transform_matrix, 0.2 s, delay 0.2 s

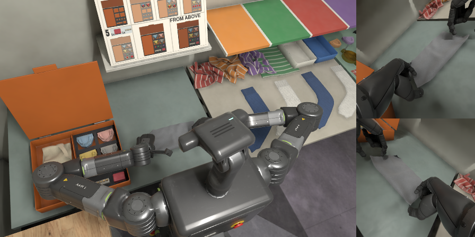R 335 -131 838, -11 20 -97, 93 37 -3, 28, tips 15 17 124, 15 76 126, 6 43 74, -10 40 66, -22 40 59. L 339 96 838, -2 -10 -99, -94 33 -2, 28, tips 15 -17 124, 15 -77 125, 7 -44 74, -10 -40 66, -22 -39 60. Base. Camera -114 215 1901, 46 -23 -86, -34 -94 7
right matrix: -0.359 0.927 -0.110 0.335 0.905 0.375 0.202 -0.131 0.228 -0.027 -0.973 0.838; gripper: 0.028; thumb: 0.015 0.017 0.124; index: 0.015 0.076 0.126; middle: 0.006 0.043 0.074; ring: -0.010 0.040 0.066; little: -0.022 0.040 0.059
left matrix: -0.331 -0.943 -0.018 0.339 -0.938 0.331 -0.099 0.096 0.099 -0.016 -0.995 0.838; gripper: 0.028; thumb: 0.015 -0.017 0.124; index: 0.015 -0.077 0.125; middle: 0.007 -0.044 0.074; ring: -0.010 -0.040 0.066; little: -0.022 -0.039 0.060
base: 0.000 0.000 0.000

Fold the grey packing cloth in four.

right matrix: -0.351 0.925 -0.146 0.339 0.905 0.375 0.200 -0.136 0.240 -0.061 -0.969 0.861; index: 0.015 0.076 0.125; middle: 0.006 0.044 0.074; little: -0.021 0.040 0.059
left matrix: -0.500 -0.864 -0.058 0.346 -0.862 0.503 -0.067 0.086 0.087 0.017 -0.996 0.858; middle: 0.007 -0.044 0.075; little: -0.021 -0.039 0.060
